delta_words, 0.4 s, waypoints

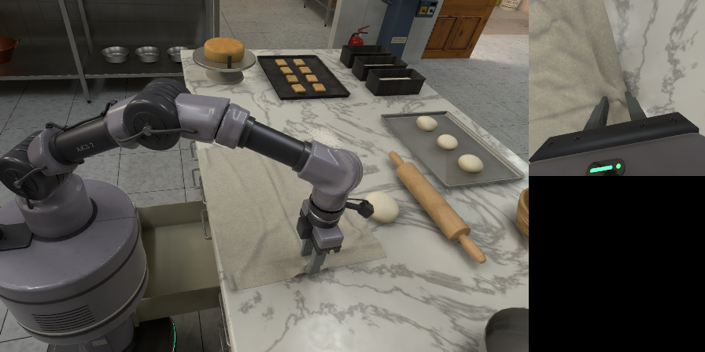R 161 635 458, 0 100 0, 25 0 -97, 36. Camera 1533, 6 65 76, 100 -9 0

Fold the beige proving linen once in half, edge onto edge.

R down 8 away 2 tipaway 0
